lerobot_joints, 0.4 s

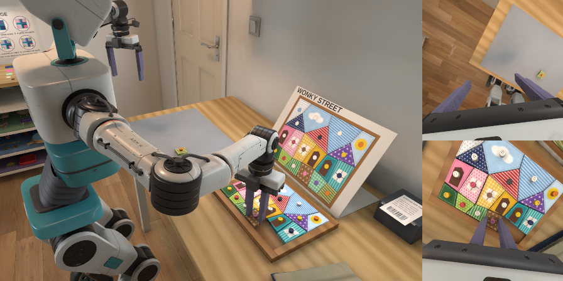R joints 72 86 -80 103 -93 82 1, 381 -478 816, 0 0 -100, 29 -96 0, 30. L joints 117 65 -84 121 -64 110 -89, 332 280 1045, 0 0 -100, 50 -87 0, 128. Torso joints 303. Base. Camera -94 -908 1451, 50 69 -52, 81 -59 0
{"right_j1.pos": 71.9, "right_j2.pos": 85.8, "right_j3.pos": -80.5, "right_j4.pos": 103.4, "right_j5.pos": -93.3, "right_j6.pos": 82.0, "right_j7.pos": 0.7, "right_grip.pos": 23, "left_j1.pos": 116.8, "left_j2.pos": 65.5, "left_j3.pos": -83.9, "left_j4.pos": 121.2, "left_j5.pos": -63.7, "left_j6.pos": 109.6, "left_j7.pos": -89.0, "left_grip.pos": 100, "t1.pos": 302.8, "forward.pos": 0.0, "left.pos": 0.0, "turn_left.pos": 0.0}

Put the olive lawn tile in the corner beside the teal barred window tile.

{"right_j1.pos": 73.5, "right_j2.pos": 86.1, "right_j3.pos": -78.5, "right_j4.pos": 104.4, "right_j5.pos": -92.3, "right_j6.pos": 85.4, "right_j7.pos": 1.2, "right_grip.pos": 23, "left_j1.pos": 116.8, "left_j2.pos": 65.4, "left_j3.pos": -83.9, "left_j4.pos": 121.2, "left_j5.pos": -63.8, "left_j6.pos": 109.6, "left_j7.pos": -89.0, "left_grip.pos": 100, "t1.pos": 302.8, "forward.pos": 0.0, "left.pos": 0.0, "turn_left.pos": 0.0}
